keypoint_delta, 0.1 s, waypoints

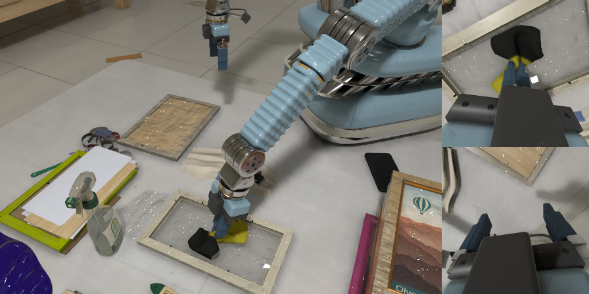R -16 499 1059, 0 100 0, -27 0 96, 94. L -13 686 517, -23 96 -13, -49 0 87, 5. Camera 730, -1 64 77, 100 1 0

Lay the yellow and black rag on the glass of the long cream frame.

R500500500500501499500500499 L500505502503501496499501504
